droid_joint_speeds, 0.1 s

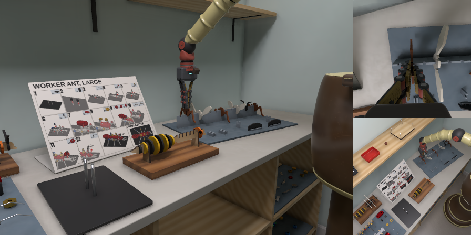R joints -28 49 28 54 0 49 18, 690 347 120, 0 0 -100, 17 -99 0, 5. Torso joints 352. Base. Camera -431 849 338, 90 -36 -23, -37 -93 0

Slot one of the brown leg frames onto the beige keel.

[0.01, -0.16, -0.06, 0.06, 0.03, 0.17, -0.03, 1.00, 0.000, 0.000, 0.000, 0.00]
